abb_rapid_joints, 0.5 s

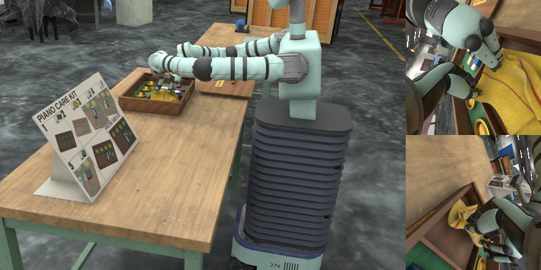R joints 71 27 -46 78 96 -77 -24, 579 21 69, 29 1 -96, -3 100 0, 0, tips 12 30 105, 17 41 105, 4 43 106. L joints 90 34 -78 57 -81 55 103, 651 25 71, 29 1 -96, -3 100 0, 0, tips 12 -29 105, 18 -42 105, 3 -41 105. Torso joints 224. Base. Camera 117 1691 725, 16 -88 -45, -98 -20 4
T_ROB_R: MoveAbsJ [70.9,26.9,-45.7,77.6,95.9,-76.9,-23.7], vmax, fine, tool0;
T_ROB_R: g_MoveTo 0.0;
T_ROB_R: Set_thumb [12.1,29.8,105.4];
T_ROB_R: Set_index [17.5,41.4,105.3];
T_ROB_R: Set_middle [3.6,42.6,105.9];
T_ROB_L: MoveAbsJ [90.3,33.5,-78.5,57.2,-81.2,54.6,103.3], vmax, fine, tool0;
T_ROB_L: g_MoveTo 0.1;
T_ROB_L: Set_thumb [12.5,-29.1,105.0];
T_ROB_L: Set_index [17.6,-42.3,105.4];
T_ROB_L: Set_middle [2.6,-41.3,105.5];
Set_torso [224.4];
Set_base [0.0,0.0,0.0];

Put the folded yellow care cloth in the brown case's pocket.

T_ROB_R: MoveAbsJ [69.5,28.0,-45.4,78.4,96.0,-76.6,-24.8], vmax, fine, tool0;
T_ROB_R: Set_thumb [14.0,44.7,100.7];
T_ROB_R: Set_index [16.8,34.3,102.8];
T_ROB_R: Set_middle [3.9,37.3,103.2];
T_ROB_L: MoveAbsJ [89.9,31.2,-78.4,54.8,-81.0,54.4,102.8], vmax, fine, tool0;
T_ROB_L: g_MoveTo 0.0;
T_ROB_L: Set_thumb [14.0,-43.2,100.5];
T_ROB_L: Set_index [17.1,-33.9,102.1];
T_ROB_L: Set_middle [3.4,-37.3,103.6];
Set_base [0.0,-0.2,0.0];
